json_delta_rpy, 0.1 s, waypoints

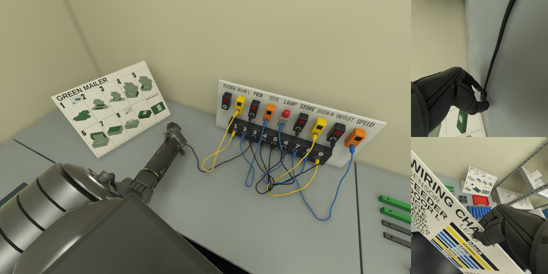R 288 -726 1403, -16 11 -98, 83 -52 -19, 0, tips 12 34 104, 17 43 105, 3 43 104, -11 41 101, -23 42 91. L 492 564 863, -13 73 -67, -98 -19 -3, 14, tips 12 -21 104, 12 -58 105, 5 -36 62, -8 -33 56, -18 -33 50. Base. Head 37 49. Camera 115 45 1540, 52 40 -75, 60 -80 0

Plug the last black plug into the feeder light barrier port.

{"right": {"position": {"x": 0.1, "y": 0.5, "z": 1.0}, "grip": 0.01, "thumb": {"thumb_x": 1.9, "thumb_y": 29.9, "thumb_z": -17.0}, "index": {"index_x": -1.4, "index_y": -23.0, "index_z": -14.0}, "middle": {"middle_x": 0.3, "middle_y": -4.9, "middle_z": -2.6}, "ring": {"ring_x": 1.0, "ring_y": -3.0, "ring_z": -1.0}, "little": {"little_x": 0.1, "little_y": -0.1, "little_z": -0.1}}, "left": {"position": {"x": -0.1, "y": 0.3, "z": -1.5}, "rotation": {"roll": -0.2, "pitch": -0.5, "yaw": -0.8}, "grip": 0.16, "index": {"index_x": -0.3, "index_y": -0.1, "index_z": -0.1}, "middle": {"middle_x": -0.1, "middle_y": -0.2, "middle_z": 0.2}, "ring": {"ring_x": 0.0, "ring_y": -0.1, "ring_z": -0.8}, "little": {"little_x": 0.2, "little_y": 0.1, "little_z": 0.1}}, "base": {"forward": -0.2, "left": -0.6, "turn_left": 0.0}}
